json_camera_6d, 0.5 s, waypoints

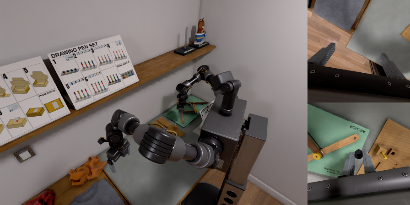R 256 119 1638, 4 81 59, -21 58 -78, 20. L -167 300 901, 4 80 59, 49 -53 69, 110. Base. Camera 1201, -4 -80 -59
{"right": {"position": [0.256, 0.119, 1.638], "rotation": [0.977, 0.089, -0.194, -0.209, 0.585, -0.784], "gripper": 0.020}, "left": {"position": [-0.167, 0.300, 0.901], "rotation": [-0.870, -0.265, 0.416, 0.491, -0.534, 0.688], "gripper": 0.110}, "base": [0.000, 0.000, 0.000]}

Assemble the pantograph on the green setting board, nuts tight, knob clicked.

{"right": {"position": [0.403, 0.041, 1.746], "rotation": [0.933, 0.183, -0.311, -0.358, 0.569, -0.740], "gripper": 0.001}, "left": {"position": [-0.167, 0.301, 0.901], "rotation": [-0.870, -0.266, 0.415, 0.492, -0.534, 0.688], "gripper": 0.110}, "base": [0.000, 0.000, 0.000]}
